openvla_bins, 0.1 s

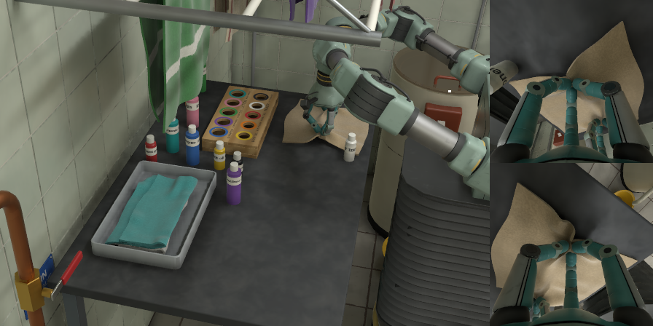R 249 -161 2004, -5 82 57, 97 17 -17, 6, tips 0 -13 144, 9 5 142, -9 4 143. L 211 -90 1868, -3 82 57, -97 -16 18, 3, tips 0 11 143, 8 -4 143, -8 -4 143. Base. Camera 1027, 3 -82 -57

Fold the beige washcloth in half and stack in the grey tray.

127 124 126 129 125 133 35 128 128 128 128 128 128 128 128 128 126 126 128 130 124 135 40 128 128 128 128 128 128 128 128 128 128 128 128
